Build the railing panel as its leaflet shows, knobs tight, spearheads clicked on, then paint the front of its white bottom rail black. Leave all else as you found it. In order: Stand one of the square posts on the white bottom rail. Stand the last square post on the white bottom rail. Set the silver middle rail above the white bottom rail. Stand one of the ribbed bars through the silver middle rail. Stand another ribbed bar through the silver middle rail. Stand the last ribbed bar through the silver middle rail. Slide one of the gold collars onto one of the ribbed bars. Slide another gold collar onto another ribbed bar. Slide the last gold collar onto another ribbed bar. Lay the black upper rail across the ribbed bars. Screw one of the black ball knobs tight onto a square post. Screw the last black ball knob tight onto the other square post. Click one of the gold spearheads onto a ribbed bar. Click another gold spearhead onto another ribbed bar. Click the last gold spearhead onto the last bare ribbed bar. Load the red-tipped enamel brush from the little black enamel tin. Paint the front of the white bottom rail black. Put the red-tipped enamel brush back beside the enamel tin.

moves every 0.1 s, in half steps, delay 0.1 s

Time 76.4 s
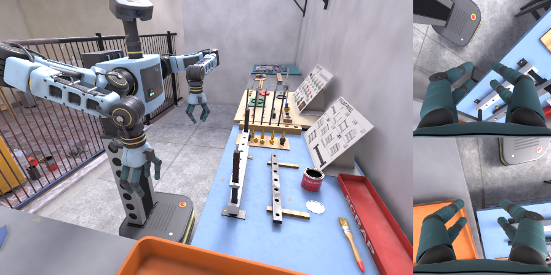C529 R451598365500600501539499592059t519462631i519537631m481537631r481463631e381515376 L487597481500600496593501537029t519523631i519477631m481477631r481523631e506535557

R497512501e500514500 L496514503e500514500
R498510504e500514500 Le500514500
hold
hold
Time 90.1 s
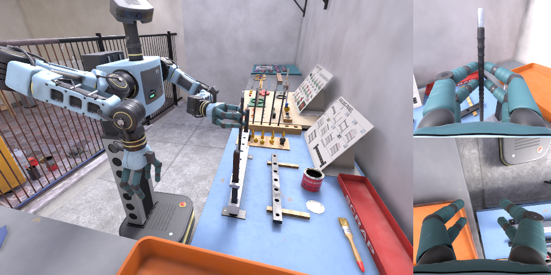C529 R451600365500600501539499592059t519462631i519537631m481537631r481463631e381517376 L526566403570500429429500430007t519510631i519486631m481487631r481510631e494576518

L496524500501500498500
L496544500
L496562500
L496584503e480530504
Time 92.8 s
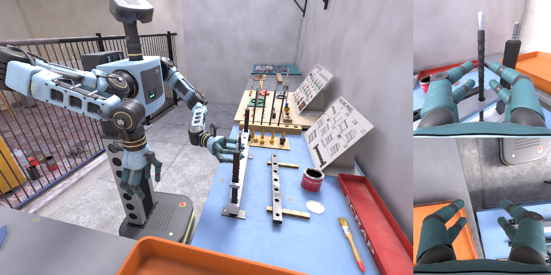C529 R451600365500600501539499592059t519462631i519537631m481537631r481463631e381517376 L525600403570500429429501430026t519521631i519479631m481479631r481521631e485588518

L460500541e506514538
L443498559e506520556
L440498580498498499500e507524570
L446498598498494499500e503526581
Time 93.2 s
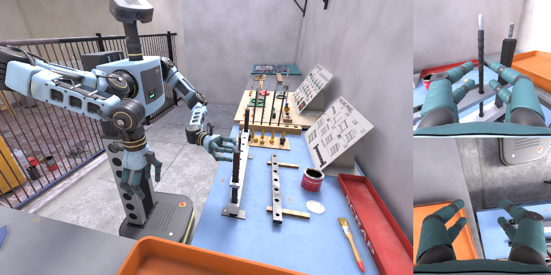C529 R451600365500600501539499592059t519462631i519537631m481537631r481463631e381517376 L522600406570500429429501430026t519521631i519479631m481479631r481521631e486590523

L468500618498488499500e502524592
L496500638498480499500e502518603
L519502655498472499500t500501500i500499500r500501500e500512611
L532502669498468499500e497506618
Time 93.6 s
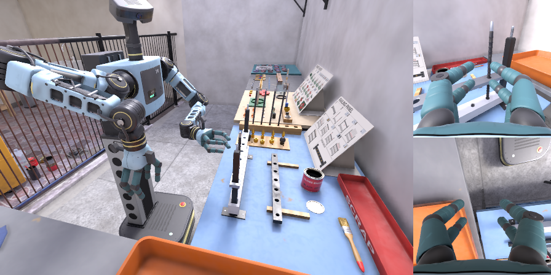C529 R451600365500600501539499592059t519462631i519537631m481537631r481463631e381517376 L515600424573500432432501427026t519521631i519479631m481479631r481521631e486594537

L540502676499466497500m500499500e490500622
L542502682499464497500e484492626
L543502683499464497500e481484624
L543502684498462499500e475474621
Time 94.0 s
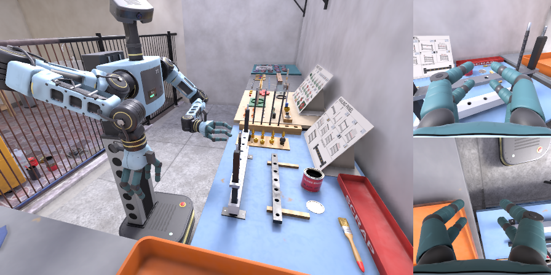C529 R451600365500600501539499592059t519462631i519537631m481537631r481463631e381517376 L520601450583500445445501417028t519522631i519478631m481478631r481522631e486594556

L543502683498462499500t500501500i500499500m500499500r500501500e472466618
L543502683501462498500e467460615
L545502684501464498500e465452610
L548502683499464497500e462446604
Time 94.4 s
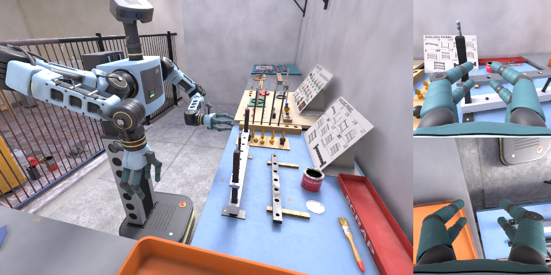C529 R451599365500600501539499592059t519462631i519537631m481537631r481463631e381517376 L527602478592500461461501408029t519523631i519478631m481477631r481523631e482589575

L551502680499464497500e461440595
L554504674499464497500e463438582
L558504670500464500500
L565504666500464500500
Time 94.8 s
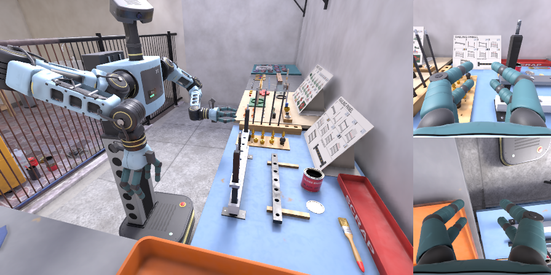C529 R451599365500600501539499592059t519462631i519537631m481537631r481463631e381517376 L535602506598499478478501402029t519523631i519477631m481477631r481523631e476580591

L567504665500464500500
L568506663499466497500
L569506662499466497500
L568506659501466498500
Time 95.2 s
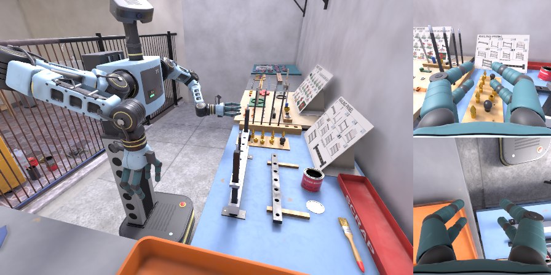C529 R451599365500600501539499592059t519462631i519537631m481537631r481463631e381517376 L546603532600499496496501400029t519523631i519477631m481477631r481523631e471571600

L570504645500470500500
L574504624500474500500
L571502592500482500500
L564500562500488500500e513494495
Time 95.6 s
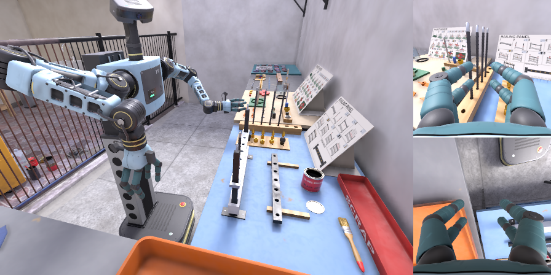C529 R451599365500600501539500592059t519462631i519537631m481537631r481463631e381517376 L557605554599499511511501401029t519523631i519477631m481477631r481523631e468565604

L548498534
hold
hold
hold
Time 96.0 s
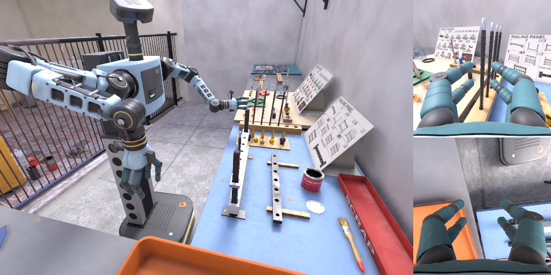C529 R451599365500600501539500592059t519462631i519537631m481537631r481463631e381517376 L565605562599498516516501401029t519523631i519477631m481477631r481523631e470565603

hold
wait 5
L500500500
hold
hold
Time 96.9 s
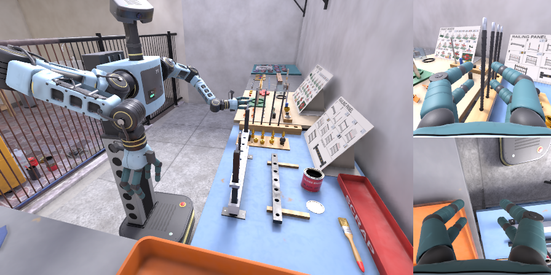C529 R451599365500600501539500592059t519462631i519537631m481537631r481463631e381517376 L566605562599499516516501401029t519523631i519477631m481477631r481523631e470565603

L498500499
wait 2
L510500503499500502500
L523500502501500503500
L538500505502500505500
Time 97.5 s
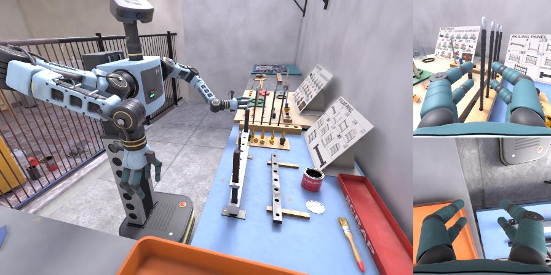C529 R451599365500600501539500592059t519462631i519537631m481537631r481463631e381517376 L566605562599499516516501401029t519523631i519477631m481477631r481523631e470565603

L547500505502500505500
L546498506
L537498507
L524498505
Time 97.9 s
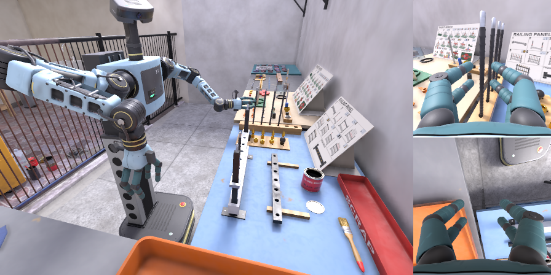C529 R451599365500600501539500592059t519462631i519537631m481537631r481463631e381517376 L573605563599501517517502401029t519523631i519477631m481477631r481523631e472566601

hold
hold
Lt500495500i500505500m500505500r500494500
hold
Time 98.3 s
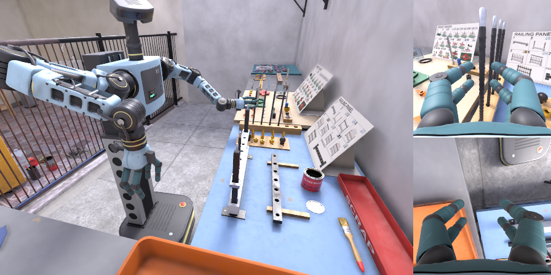C529 R451599365500600501539500592059t519462631i519537631m481537631r481463631e381517376 L576605563599501517516502401029t519523631i519477631m481477631r481523631e473567600

Lt500495500i500505500m500505500r500494500
Lt500495500i500505500m500505500r500494500
Lt500495500i500505500m500505500r500494500
Lt500495500i500505500m500505500r500494500
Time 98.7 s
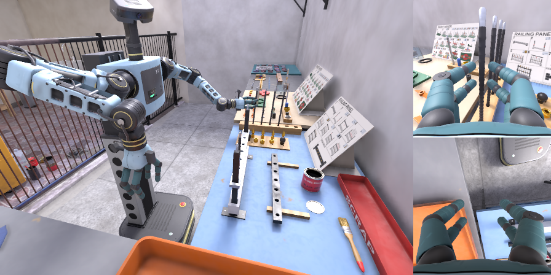C529 R451599365500600501539500592059t519462631i519537631m481537631r481463631e381517376 L576605563599502516516502401018t519517631i519483631m481483631r481516631e473567600

Lt500495500i500505500m500505500r500494500
Lt500495500i500505500m500505500r500494500
Lt500497500i500501500m500501500r500499500
Lt500497498i500506497m500506497r500494497
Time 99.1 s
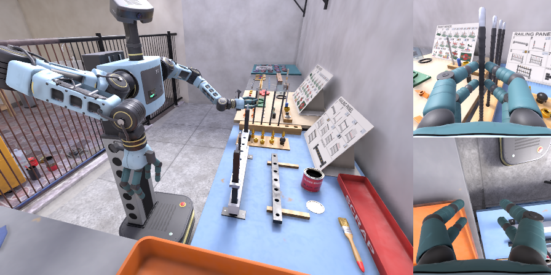C529 R451599365500600501539500592059t519462631i519537631m481537631r481463631e381517376 L576605563599502516516502401008t519511632i519487632m481487632r481511632e473567600

hold
Lr500494497
L497496501i500505498m500505498
L497484501
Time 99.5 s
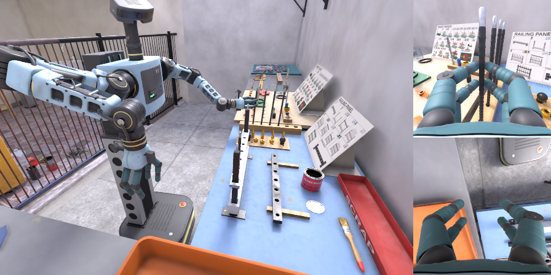C529 R451599365500600501539500592059t519462631i519537631m481537631r481463631e381517376 L576605563599502516516502401007t519511631i519488631m481487631r481511631e473567600

L498468499
L500446500
L500430500500500500500
L500430500
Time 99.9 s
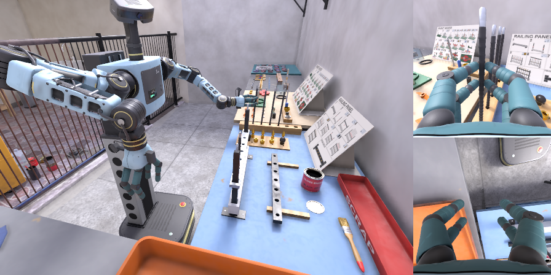C529 R451599365500600501539500592059t519462631i519537631m481537631r481463631e381517376 L576602563599502516516502401007t519511631i519488631m481487631r481511631e473565601

L498442499
L498462499
L498478499
hold
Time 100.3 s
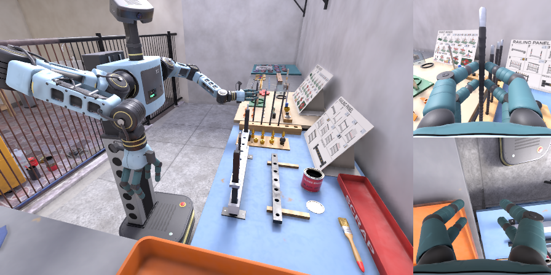C529 R451599365500600501539500592059t519462631i519537631m481537631r481463631e381517376 L576592563599502516516502401007t519511631i519488631m481487631r481511631e472562603

hold
hold
hold
L498482499
L494466495
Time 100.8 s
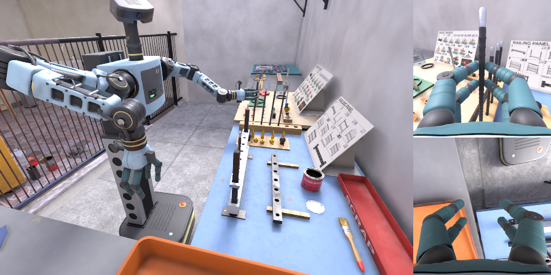C529 R451599365500600501539500592059t519462631i519537631m481537631r481463631e381517376 L576591563599502516516502401007t519511631i519488631m481487631r481511631e471561603

L484448481500508500500
L470440461500516500500
L453440435500528500500
L438446413498538499500
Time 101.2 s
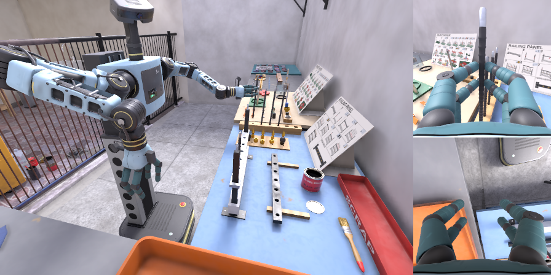C529 R451599365500600501539500592059t519462631i519537631m481537631r481463631e381517376 L574584559599502512512502401007t519511631i519488631m481487631r481511631e470559605

L426450396499546497500
L419452386499550497500
L417452381499552497500
L417452378498552499500
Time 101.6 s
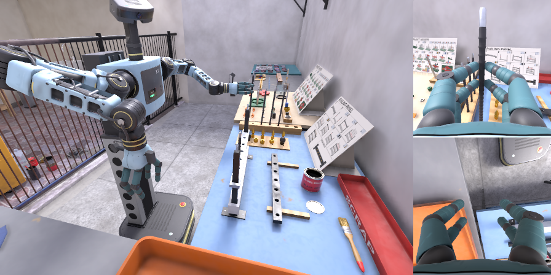C529 R451599365500600501539500592059t519462631i519537631m481537631r481463631e381517376 L563577543599502489489502401007t519511631i519488631m481487631r481511631e466554608

L417452378498554499500
L417452378498554499500
L419456377496554498500
L423460374496552498500
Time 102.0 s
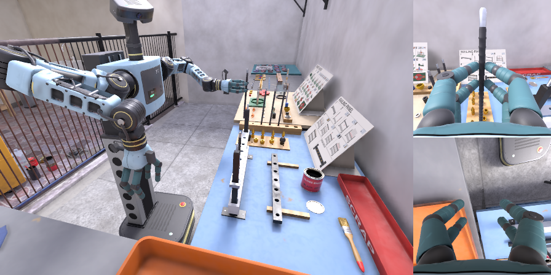C529 R451599365500600501539500592059t519462631i519537631m481537631r481463631e381517376 L552570526594501466466501406007t519511631i519488631m481487631r481511631e463551609

L427464370498548499500
L431468365498540499500e556530471
L439474360498528499500e582550448
L443480355
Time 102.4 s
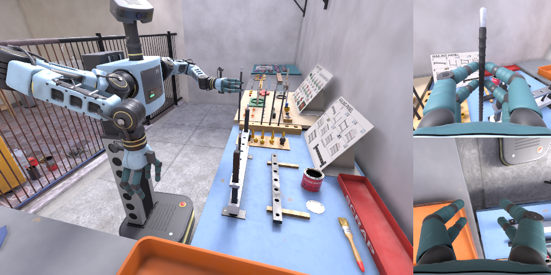C529 R451599365500600501539500592059t519462631i519537631m481537631r481463631e381517376 L540564503581500442442500419007t519511631i519488631m481487631r481511631e467554607

L450488350
L453494349
L456496346
L458498347
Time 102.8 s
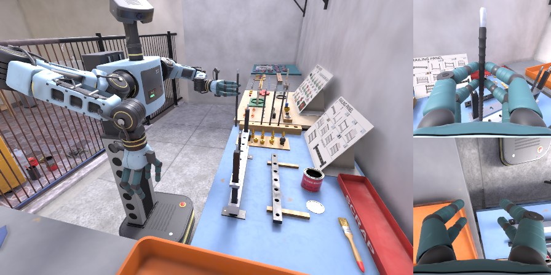C529 R451599365499600501539500592059t519462631i519537631m481537631r481463631e381517376 L533562480579500438438500421007t519511631i519488631m481487631r481511631e484565593

L458498347e574550331
L458498347e556538327
L460498348e540526328
L460498348e524520330
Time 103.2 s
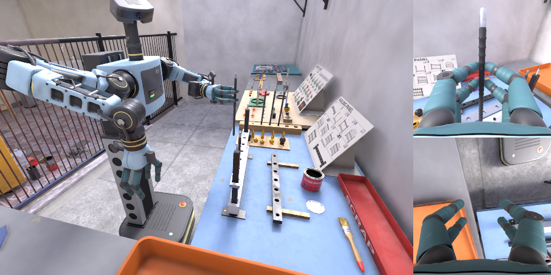C529 R451599365500600501539500592059t519462631i519537631m481537631r481463631e381517376 L528563459579500438438500421007t519511631i519488631m481487631r481511631e497574567

L463500351e509512338
L466498357e495508349
L480498375e478516370
L499500395e474516397
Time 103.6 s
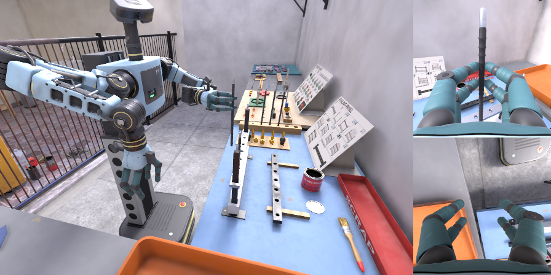C529 R451600365499600501539500592059t519462631i519537631m481537631r481463631e381517376 L523563435579500438438500421007t519511631i519488631m481487631r481511631e499577541

L526504424
L546506446
L548512470
L538518485
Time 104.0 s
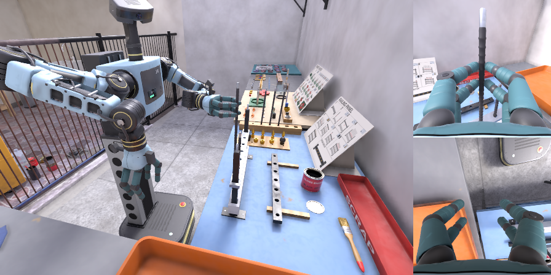C529 R451600365500600501539500592059t519462631i519537631m481537631r481463631e381517376 L525563419579500438438500421007t519511631i519488631m481487631r481511631e496578528

L524518496
hold
hold
hold
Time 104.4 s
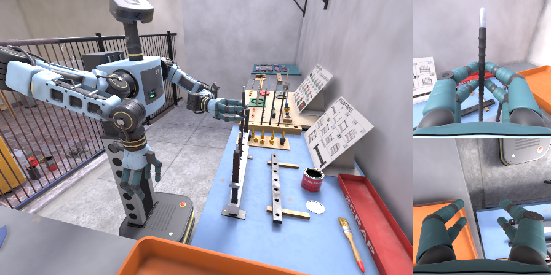C529 R451599365500600501539499592059t519462631i519537631m481537631r481463631e381517376 L529566418578500438438500422007t519511631i519488631m481487631r481511631e496579527

hold
L498498504
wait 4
L498496504
hold
hold
L497510505
L497528505
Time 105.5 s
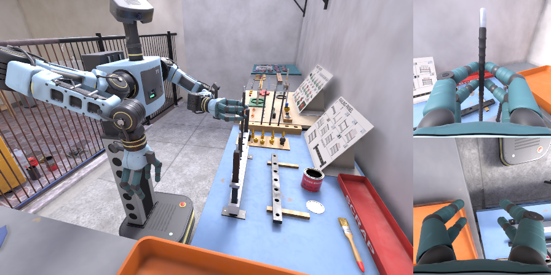C529 R451600365500600501539499592059t519462631i519537631m481537631r481463631e381517376 L530566418578500438438500422007t519511631i519488631m481487631r481511631e496579527

L498548504
L498566504
L497586501e481528507
L498600504e480530506
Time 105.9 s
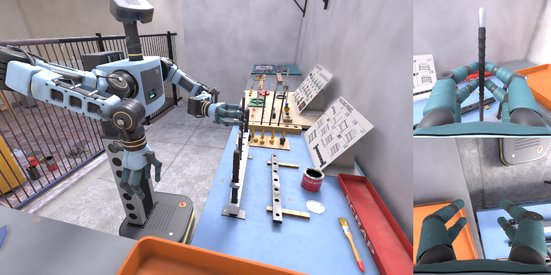C529 R451599365500600501539499592059t519462631i519537631m481537631r481463631e381517376 L530570418578500438438500422007t519511630i519488631m481487631r481511631e494581528

L496602503e479530503
L496592503e479528501
L496580503e480524499
L496570503e481520498
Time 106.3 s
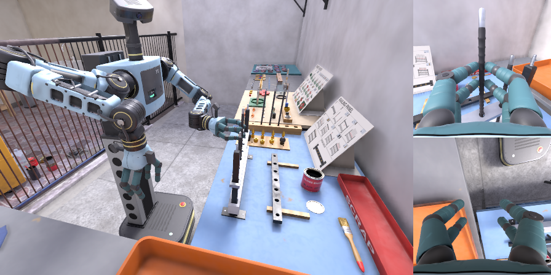C529 R451600365500600501539499592059t519462631i519537631m481537631r481463631e381517376 L530587418578500438438500422007t519511630i519488631m481488631r481511631e491586529

L498562504e484516497
L498554504
L498536504
hold
